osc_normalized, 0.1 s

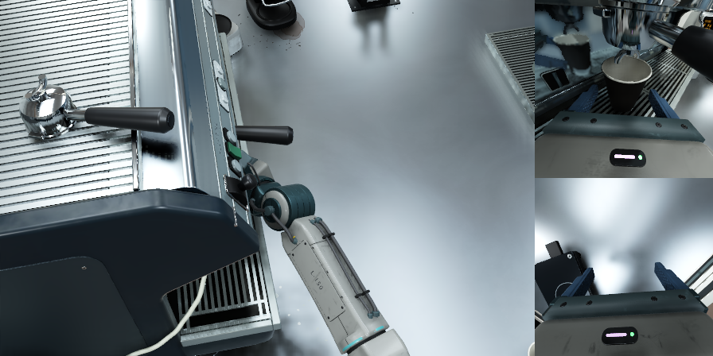R 723 -246 63, 12 24 -96, 64 -76 -11, 110. L 876 669 222, 73 61 -30, 64 -77 0, 92. Camera 124 610 1106, 63 -4 -77, -16 -98 -8

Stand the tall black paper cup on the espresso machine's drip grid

[0.000, 0.000, 0.000, 0.000, 0.000, 0.000, -1.00, -0.093, -0.078, 0.009, 0.000, 0.000, 0.000, -0.68]
